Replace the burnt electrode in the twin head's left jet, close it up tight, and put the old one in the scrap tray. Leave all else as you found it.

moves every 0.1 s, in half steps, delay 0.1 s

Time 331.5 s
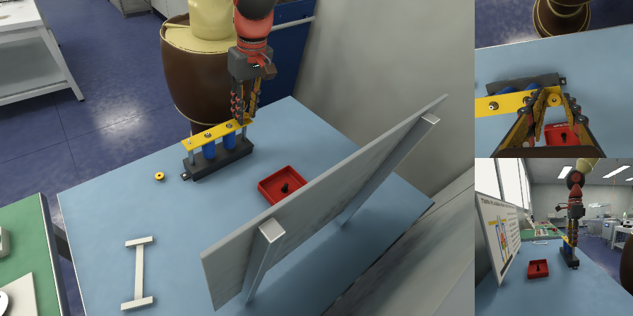C550 R506604377500600500586500551032e488456443

R501496502500382500500
R499498503500380500500
R499498503499380498500
R499496503500380500500
R499496503500380500500
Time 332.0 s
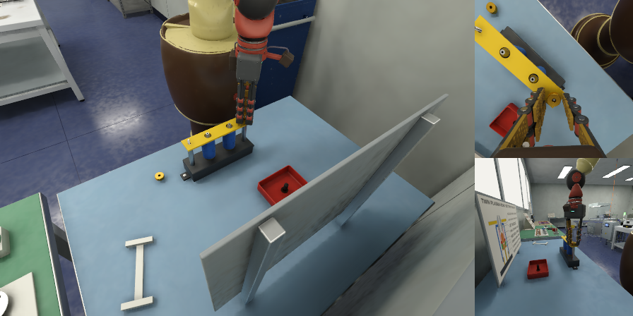C550 R506604377500600500516500599032e488456443

R501496502500380500500
R499498503500380500500
R499498503500380500500
R499498503500380500500
R499496503500380500500
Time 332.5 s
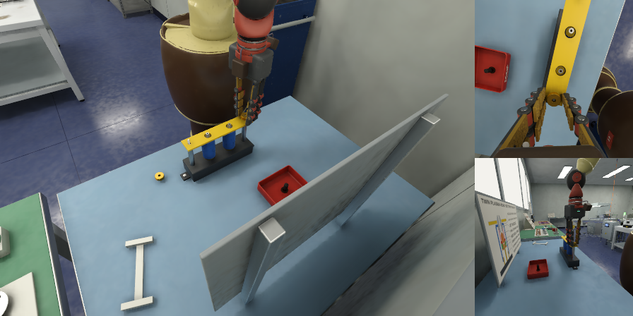C550 R506604377500600500417500556032e488455443

R499496503500380500500
R501496502500380500500
R501498502500380500500
R501498502500380500500
R499496503500380500500
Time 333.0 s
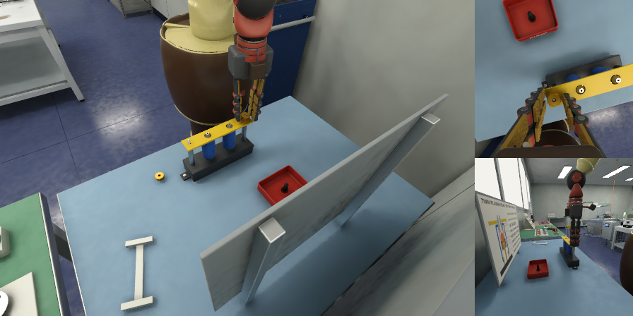C550 R507604377500600500410500456032e488455443

R498496501500380500500
R498496501500380500500
R499498503500380500500
R501498502500380500500
R501498502498380501500
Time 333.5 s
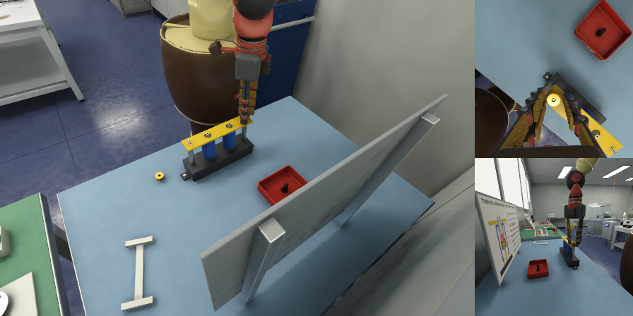C550 R506604377500600500492500400032e488456443

R501496502498380501500
R499496503500380500500
R499496503500380500500
R499498503500380500500
R499498503500380500500
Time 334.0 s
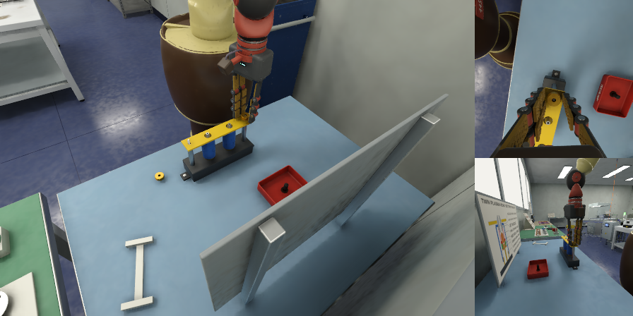C550 R506604377500600500582500443032e488456443

R499496503500404500500
R501496502500448500500
hold
hold
hold
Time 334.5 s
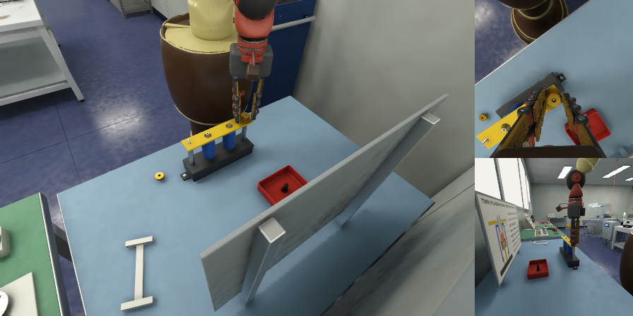C550 R507604377500600500600500505032e488456443

R499496503500502500482
hold
hold
hold
hold
hold
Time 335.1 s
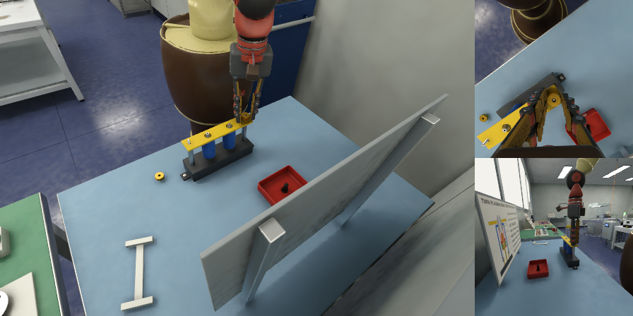C550 R507604377500600500600500504024e488455443

hold
hold
hold
hold
R498498501500524500500
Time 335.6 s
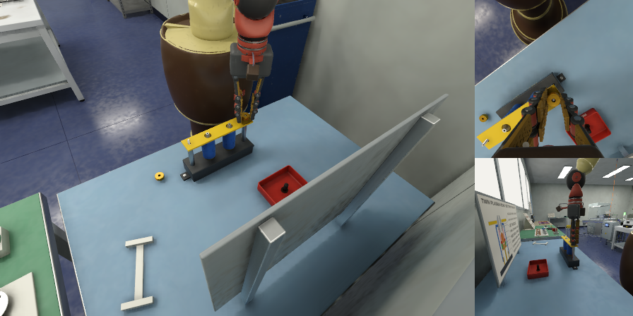C550 R507604377500600500600500504023e488455443

R498498501500568500500
R499498503500604500500
R499498503500618500500
R499498503498620501500
R499498503498620501500
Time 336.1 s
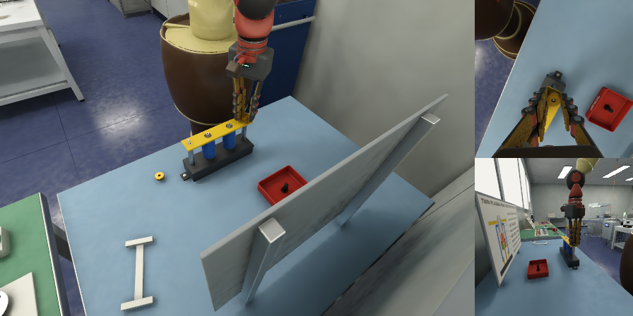C550 R507604377500600500584500446023e488456443

R499498503500620500500
R499498503500620500500
R499498503500622500500
R499498503500622500500
R499498503500620500500
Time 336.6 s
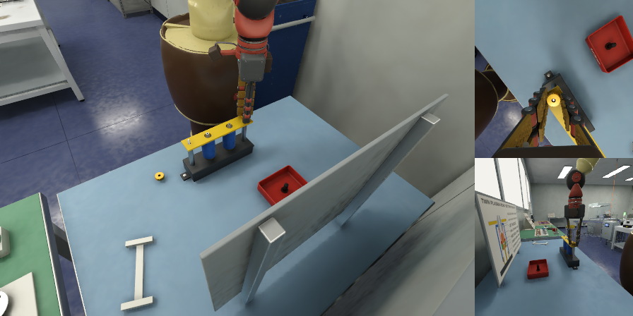C550 R507604377500600500496500400023e488456443

R499498503500620500500
R499498503500620500500
R499498503498620501500
R499498503498620501500
R501498502500620500500
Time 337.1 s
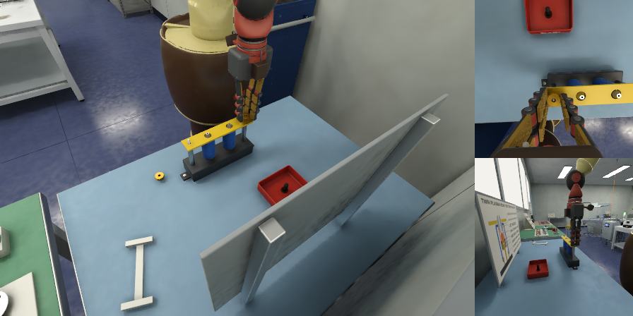C550 R506604377500600500412500453023e488456443

R501498502500620500500
R501498502500620500500
R501498502498620501500
R501498502498620501500
R501498502500620500500
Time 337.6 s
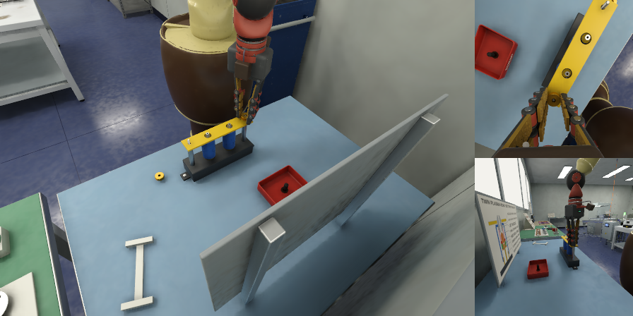C550 R506604377500600500415500553023e488456443

R501498502500620500500
R501498502500620500500
R501498502500620500500
R501498502500620500500
R500498500500620500500
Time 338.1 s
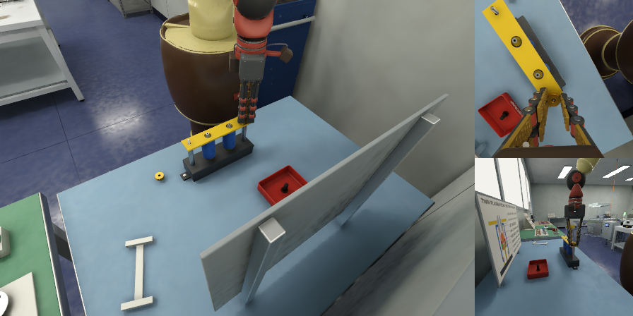C550 R506604377500600500492500600023e488456443

R500498500500622500500
R500498500500622500500
R498498501500596500515
R498498501500550500509
hold
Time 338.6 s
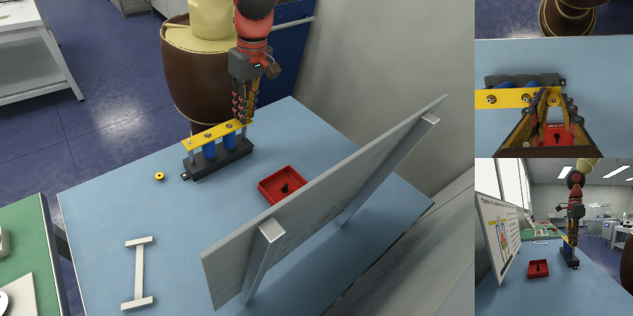C550 R507604377500600500585500552023e488456443

hold
R499496503
hold
R501496504500476500500
R501498502500432500500
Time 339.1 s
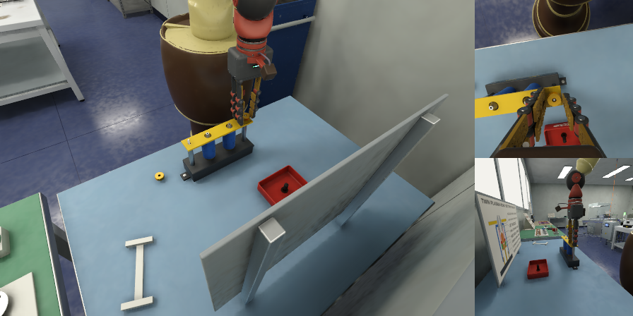C550 R506604377500600500588500547032e488456443

R501498502500396500500
R499496503500382500500
R499496503500380500500
R499496503500378500500
R499498503500380500500
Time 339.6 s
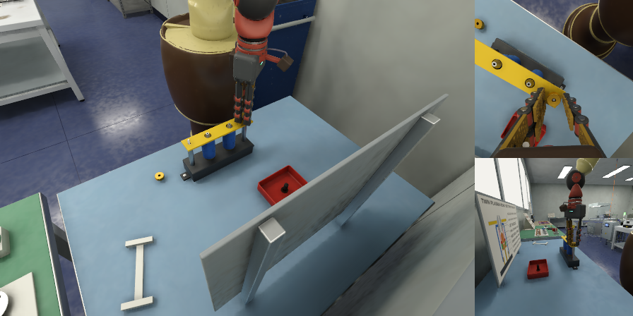C550 R506604377500600500527500596032e488456443

R499498503500380500500
R499496503500380500500
R499496503500380500500
R499496503500380500500
R501498502502380499500
